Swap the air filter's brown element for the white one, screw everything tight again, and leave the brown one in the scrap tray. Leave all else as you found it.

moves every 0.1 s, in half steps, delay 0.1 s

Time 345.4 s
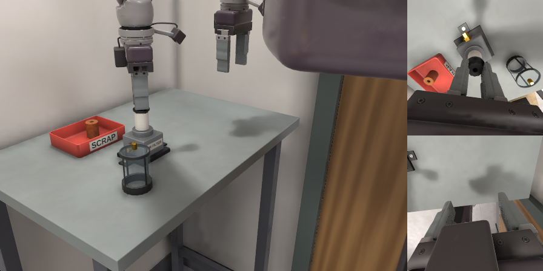C525 R517555473500600500554500584079e525429460 L466567437500600500516500401025e492465391

L501500496500616498500
L501500496500616498500
L501500496500616500500
L501500496500614500500
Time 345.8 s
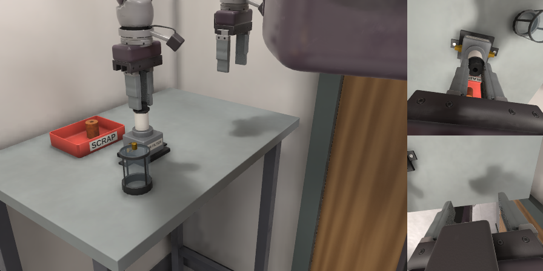C525 R517555473500600500554500584079e525429460 L466567438500600500436500423025e492465391

L501500496500614498500
L501500496500614498500
L501500496500616500500
L501500496500616500500
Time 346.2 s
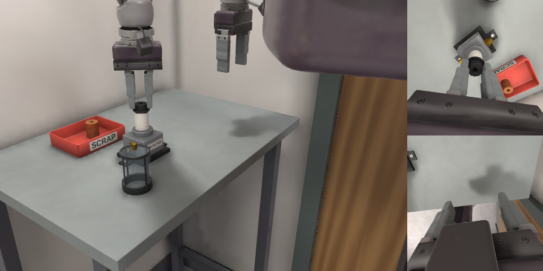C525 R517555473500600500554500584079e525429460 L466568438500600500400500496025e492465391

L501500496500614500500
L501500496500616498500
L501500496500616498500
L501500496500616500500
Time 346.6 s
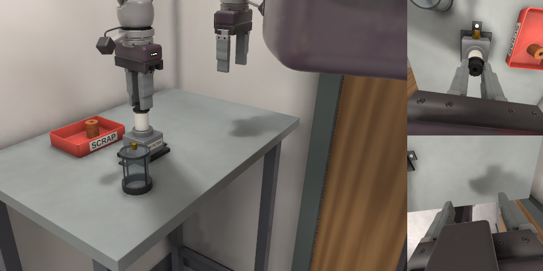C525 R517555473500600500554500584079e525429460 L466568438500600500432500573025e492465391

L501500496500616500500
L501500496500616500500
L501500496500614500500
L501500496500614500500
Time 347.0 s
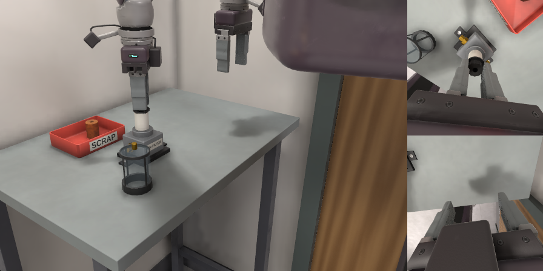C525 R517555473500600500554500584079e525429460 L466568438500600500511500599025e492465390

L501500496500606500500
L501500496500568500500
L501500496500526500500
hold
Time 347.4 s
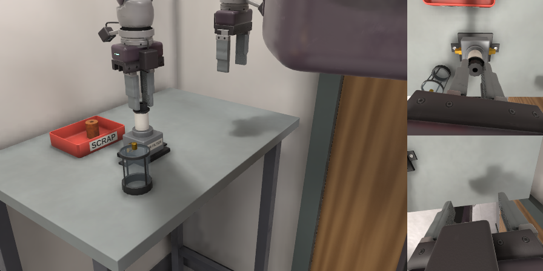C525 R517555473500600500554500584079e525429460 L466568437500600500573500569025e492465390

hold
L501500496500498500512
hold
hold
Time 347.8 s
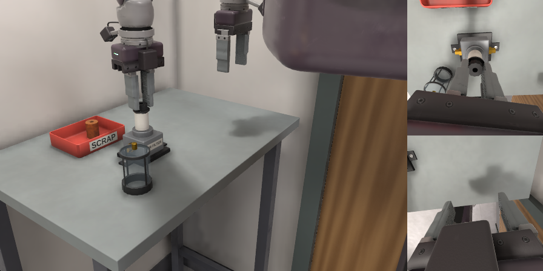C525 R517555473500600500554500584079e525429460 L466568437500600500574500567036e492465390

L502498498500500500500
L502498498500492500500
L502496498500452500500
L500496498500410500500
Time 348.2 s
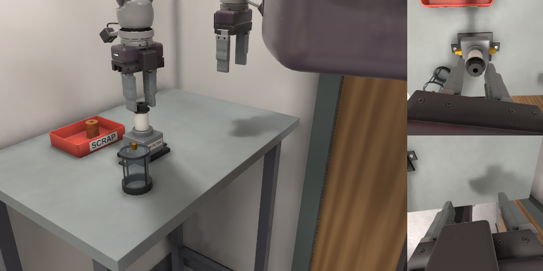C525 R517555473500600500554500584079e525429460 L466568437500600500573500569037e492466391

L500498498500390500500
L501498496500386502500
L501498496500384502500
L502498498500386500500
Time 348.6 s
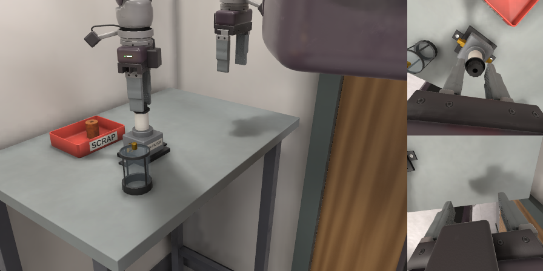C525 R517555473500600500554500584079e525429460 L466568437500600500507500600037e492466391

L502498498500388500500
L501498496500384500500
L501498496500386500500
L501498496500384502500
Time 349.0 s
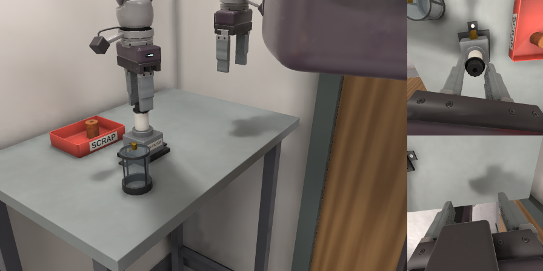C525 R517555473500600500554500584079e525429460 L466568437500600500430500571037e492466390

L502498498500384502500
L502498498500386500500
L502498498500384500500
L501498496500384500500
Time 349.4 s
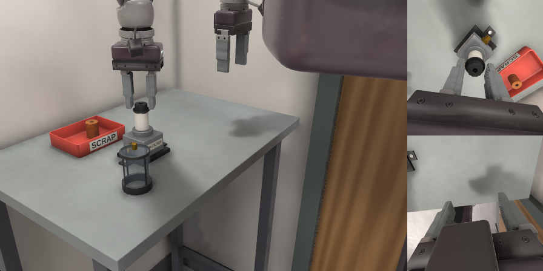C525 R517555473500600500554500584079e525429460 L466568438500600500400500494037e492466391

L501498496500386500500
L501498496500384500500
L503498497500384500500
L502498498500384502500
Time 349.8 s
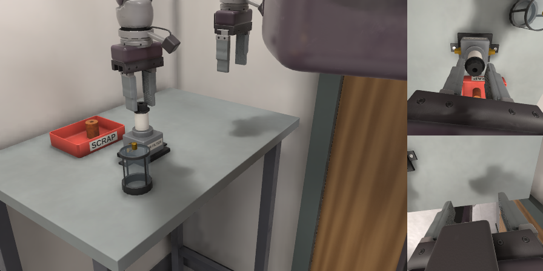C525 R517555473500600500554500584079e525429460 L466568437500600500439500421037e492466391

L500498498500386502500
L500498498502386500500
L501498496502386500500
L503498497500394500500
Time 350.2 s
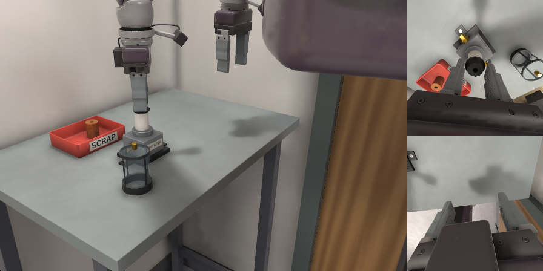C525 R517555473500600500554500584079e525429460 L466568438500600500520500402037e492466391

L503498497500432500500
hold
L500498498500496500500
hold
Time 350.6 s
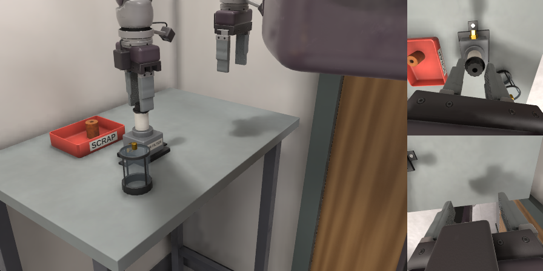C525 R517555473500600500554500584079e525429460 L466568437500600500565500424037e492466390

hold
L503498497500502502463
hold
L502498498500500500500
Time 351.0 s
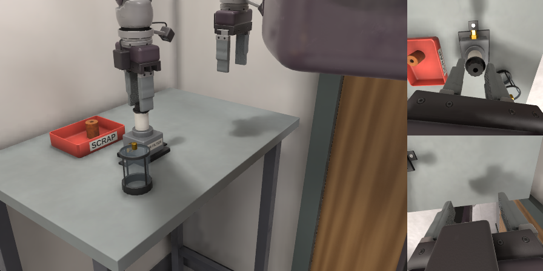C525 R517555473500600500554500584079e525429460 L466568437500600500565500424035e492466391

hold
L501498496500508500500
L501498496500548500500
L501498496500590500500
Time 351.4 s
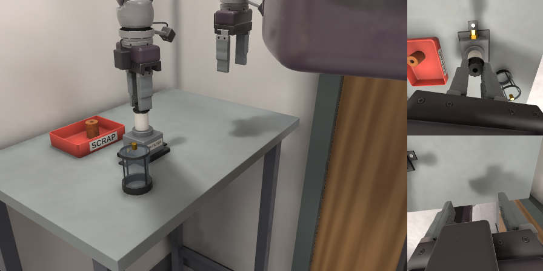C525 R517555473500600500554500584079e525429460 L466568437500600500564500423025e492466391

L501498496500610498500
L501498496500614498500
L501498496500614498500
L501498496500616500500
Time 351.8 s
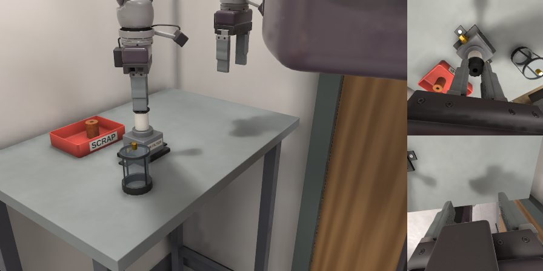C525 R517555473500600500554500584079e525429460 L466568438500600500495500400025e492466391

L503498497500616500500
L503498497500616500500
L503498497500614498500
L501498496500614498500
